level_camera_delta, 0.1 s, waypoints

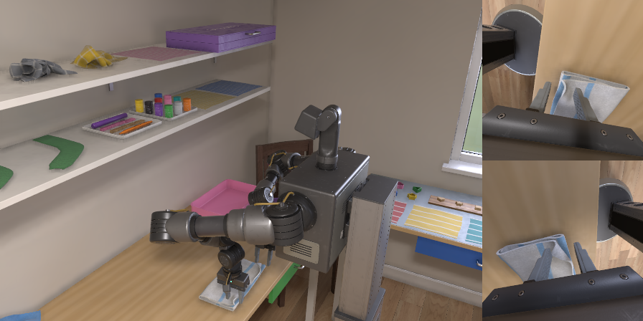R 110 1105 1557, -7 99 -12, 89 0 -45, 44. L -6 1102 1321, 6 99 13, -89 0 45, 44. Base. Camera 1152, 1 38 92, 100 -2 0

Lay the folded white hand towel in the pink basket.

R496486496500500500500 L498486504500500500500 B500500500
